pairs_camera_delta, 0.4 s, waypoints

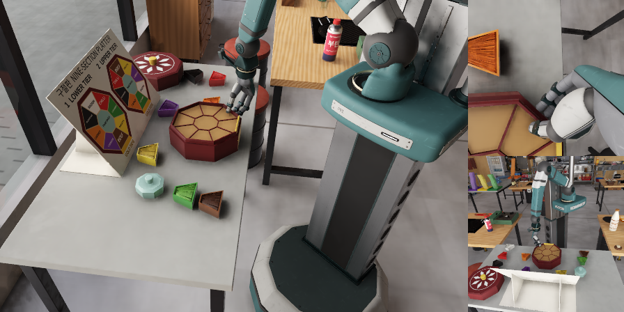R -3 -155 1260, -49 84 23, 59 12 80, 18, tips 15 25 125, 20 57 125, 4 58 124. Base. Camera 793, 3 -75 -67

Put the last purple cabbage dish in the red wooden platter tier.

position x=+0 y=+0 z=+0 grip=+10 thumb thumb_x=+0 thumb_y=+0 thumb_z=-1 index index_x=+1 index_y=+10 index_z=+0 middle middle_x=+0 middle_y=+9 middle_z=+0 | base forward=+0 left=+0 turn_left=+0.0
